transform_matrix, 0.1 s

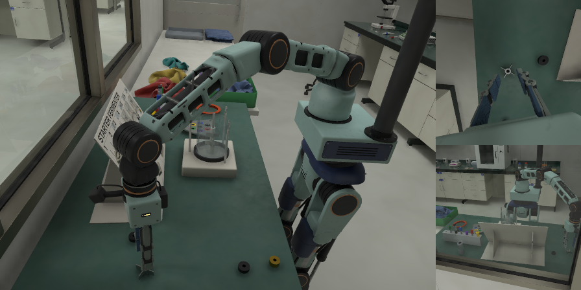R 554 430 66, 0 -1 -100, 36 -93 0, 46. Base. Camera 451 933 642, -7 -86 -50, -100 4 8
matrix: 0.933 0.359 -0.002 0.554 0.359 -0.933 -0.005 0.430 -0.004 0.004 -1.000 0.066; gripper: 0.046
base: 0.000 0.000 0.000

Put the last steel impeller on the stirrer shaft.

matrix: 0.933 0.359 0.000 0.555 0.359 -0.933 -0.003 0.431 -0.002 0.003 -1.000 0.065
